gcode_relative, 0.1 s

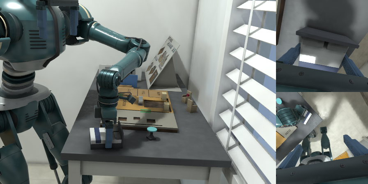R 316 -156 379, 0 0 -100, 0 -100 0, 110. L 403 -22 21, 0 0 -100, 65 -76 0, 100. Base. Camera 915 -788 487, -44 84 -31, 87 48 7

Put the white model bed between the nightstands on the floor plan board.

T2 G91 G1 X-0.1 Y0.0 Z9.7 A0.0 B0.0 C0.0 S88.9
